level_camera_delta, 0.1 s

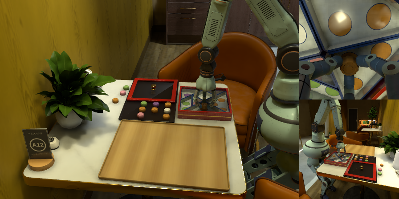R 236 750 1235, 0 100 0, -12 0 -99, 25, tips 0 -20 146, 18 10 147, -18 10 146. Base. Camera 1538, -1 50 86, 100 2 0

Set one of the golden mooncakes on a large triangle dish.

R500500500500500500486t500501499i498499499m501499499
